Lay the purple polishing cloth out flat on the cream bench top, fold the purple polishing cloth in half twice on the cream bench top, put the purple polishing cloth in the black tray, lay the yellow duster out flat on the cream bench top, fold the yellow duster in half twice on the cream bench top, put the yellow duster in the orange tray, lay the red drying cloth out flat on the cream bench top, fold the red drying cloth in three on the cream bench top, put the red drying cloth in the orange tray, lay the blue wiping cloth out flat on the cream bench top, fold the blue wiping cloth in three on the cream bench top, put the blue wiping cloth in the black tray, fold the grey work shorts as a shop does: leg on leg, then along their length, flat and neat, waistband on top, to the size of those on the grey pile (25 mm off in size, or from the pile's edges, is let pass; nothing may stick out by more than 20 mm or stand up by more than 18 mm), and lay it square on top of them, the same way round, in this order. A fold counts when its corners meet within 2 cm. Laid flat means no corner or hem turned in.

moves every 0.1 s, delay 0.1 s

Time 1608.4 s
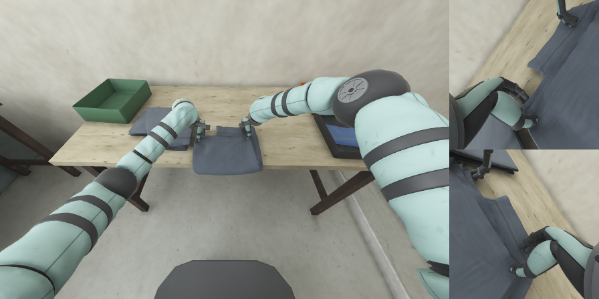C550 R524622374504599489473511596034t513516604i518563605m503563605e558534303 L472623372498599489483489402034t513484604i517438605m503438605e431587292 E500540

R500499505505496502500 L499500508506500499500t500496500i500502500
R501500503503497502500 L500500505504500500500t500491499i500505499m500502500
Lt500498500i500501500m500500501
R500500499501500500500 Lt500503501i500498501
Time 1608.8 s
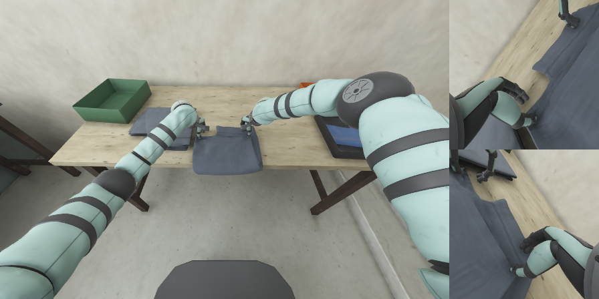C550 R524621376501600496468505595034t513516604i518562605m503563605e560534303 L472622376499600497482496402027t513479604i517441605m503439605e430588291 E500540

Li500497501m500499500
hold
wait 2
L501500499
R500500498
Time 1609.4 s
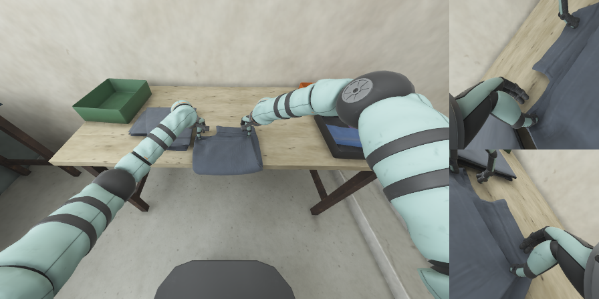C550 R524621377501600496469504595034t513516604i518562605m503563605e560534303 L472622375499600497482497402033t513483605i517438606m503438605e430588291 E500540

hold
hold
hold
R501494499501499500500 L501495499501501499500
R502488499501497501500e516497498 L500488499502502499500
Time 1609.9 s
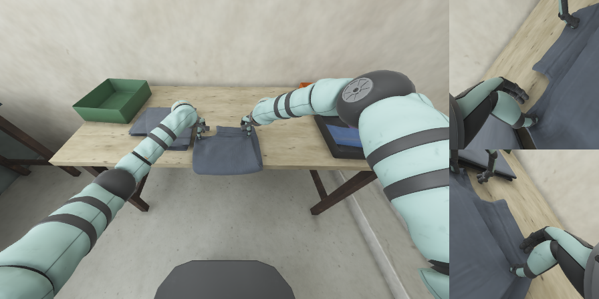C550 R524621376502600496469504595034t513516604i518562605m503563605e560534303 L472622376499600497482497402033t513483605i517438606m503438605e430588291 E500540

R505483497502494502500 L497482498503503499500
R511480496503492502500e534497495 L494479496503504499500
R517482493502490504500 L489480493503505499500
R524486491501489505500 L484484490504506499500
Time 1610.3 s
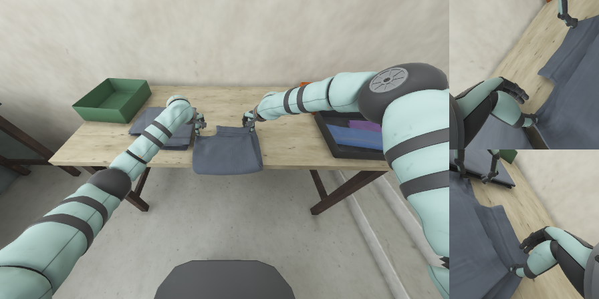C550 R527614376500600499461500592034t513516604i518562605m503563605e569531302 L471615375501600501478501402033t513483605i517438606m503438605e426587291 E500540

R526489490501489506500 L482487490504506499500
R527489489501490506500 L481486491503506499500
R527489489501490506500 L480487490503506499500
R526488488501489506500 L480487489503506499500
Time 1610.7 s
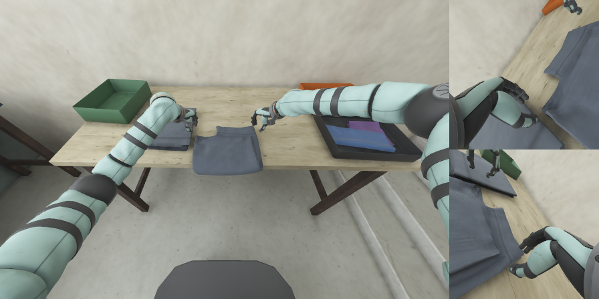C550 R537608373492600501447495585034t513516604i518562605m503563605e590535297 L464608371502600506469507405033t513483605i517438606m503438605e417588287 E500540

R525488488501489506500 L481487490503506499500
R525489488500489505500 L481488491503505498500
R520490490500491504500 L485491492503504499500
R514493493500494504500 L489494494502504499500
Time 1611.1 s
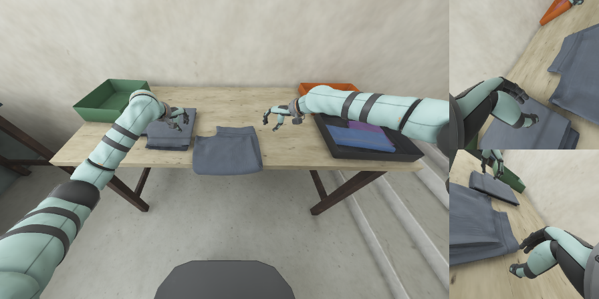C550 R548603368484599501434489574034t513516604i518562605m503563605e604542289 L455602368505599511461512409033t513483605i517438606m503438605e408589283 E500540

R507497496500497502500 L494497497
hold
hold
L500500499
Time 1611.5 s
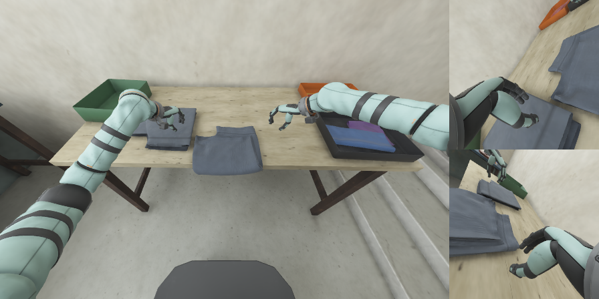C550 R552600367481598500430487571034t513516604i518562605m503563605e607544287 L452600366506599513458514410033t513483605i517438606m503438605e405588281 E500540

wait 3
L499501499
hold
hold
L500500499
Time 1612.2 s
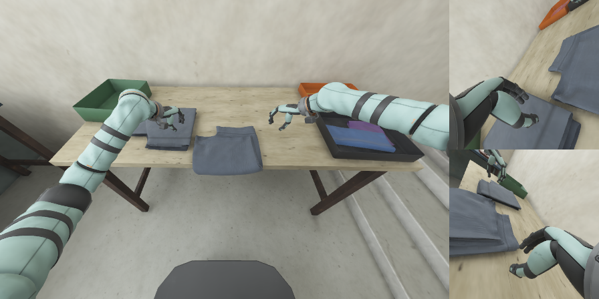C550 R552600367481598500431487571034t513516604i518562605m503563605e607544287 L452600366506599513458514410033t513483605i517438606m503438605e405588281 E500540

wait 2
Re501514500
Re503526498
Re502530498
Re499530498
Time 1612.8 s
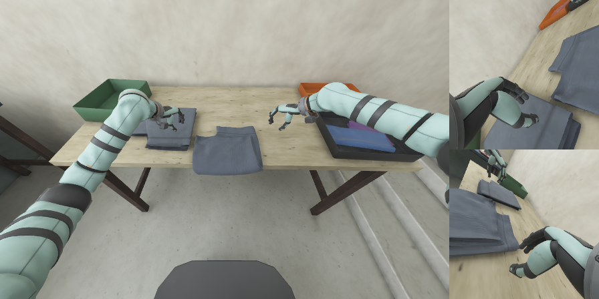C550 R552600367481598500430487571034t513516604i518562605m503563605e608550286 L452600366506599513458514410033t513483605i517438606m503438605e405588281 E500540

Re496531499
Re493532499
R499501499e491533500
Re487532501
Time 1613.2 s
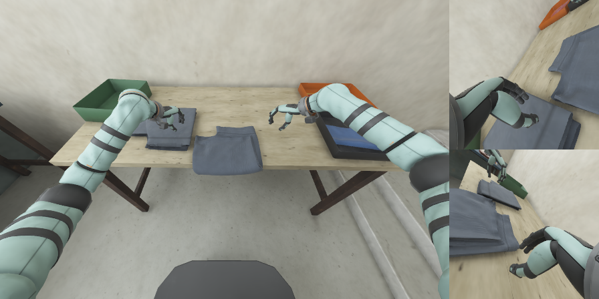C550 R552600367481598500430487571034t513516604i518562605m503563605e607564285 L452600366506599513458514410033t513483605i517438606m503438605e405588281 E500540

Re483532501
R500500499e479531501
Re476530503
Re475526504
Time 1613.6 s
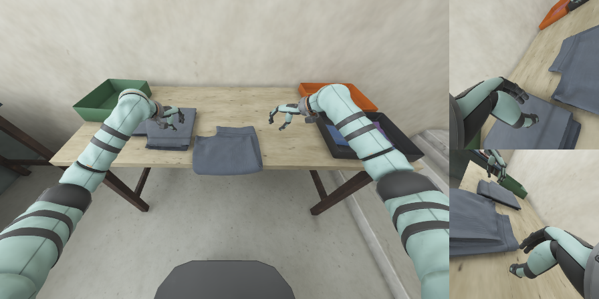C550 R552600367481598500431487571034t513516604i518562605m503563605e600578284 L452600366506599513458514410033t513483605i517438606m503438605e405588281 E500540

hold
R499500499
hold
R500500499
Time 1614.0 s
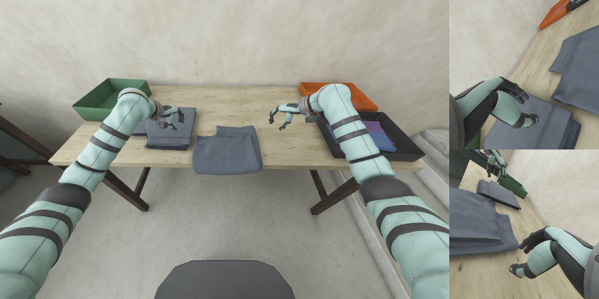C550 R552600366481598500431487571034t513516604i518562605m503563605e594584284 L452600366506599513458514410033t513483605i517438606m503438605e405588281 E500540

hold
R498500496501501500500t500494500i500506500m500505500 L501501496501500500500t500505500i500495500m500496500
R496501488503503501500t500489500i500511500m500511500e503512489 L504502489503499499500t500510500i500490500m500490500
R493502479506505502500t500485500i500515500m500515500 L507503479505499498500t500515500i500485500m500485500
